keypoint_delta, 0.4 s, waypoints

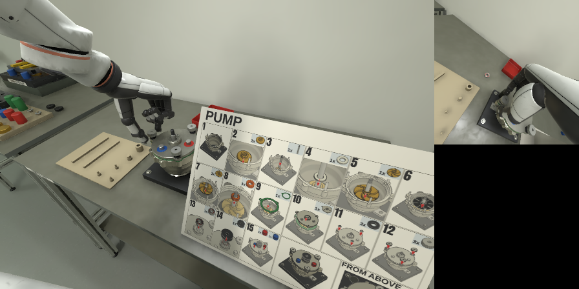R -204 319 464, 1 100 -1, 46 0 89, 19, tips 21 38 176, 22 95 178, 9 62 105, -14 57 94, -31 55 85. Camera 1321, -3 63 78, 100 5 0

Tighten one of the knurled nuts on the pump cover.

R501499500501501505496501496t501504501i500494500m500501500r500500500l500500500
